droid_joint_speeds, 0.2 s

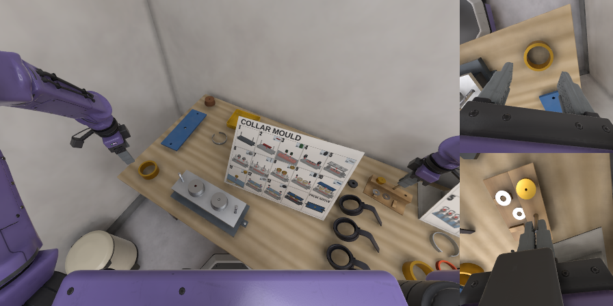R joints 90 79 64 59 -53 -80 -45, 426 -676 887, 0 0 -100, 70 -72 0, 7. L joints 140 10 -14 99 13 -46 -65, 500 379 981, 0 1 -100, 86 51 0, 69. Torso joints 813. Base. Head 0 55. Camera 122 0 1518, 57 0 -82, 0 -100 0

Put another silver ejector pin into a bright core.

[0.00, 0.00, 0.00, -0.01, 0.00, -0.01, 0.00, 1.00, 0.00, 0.00, 0.00, 0.00, 0.00, 0.00, 0.00, 0.27, 0.000, 0.000, 0.000, 0.00, 0.00, 0.00]
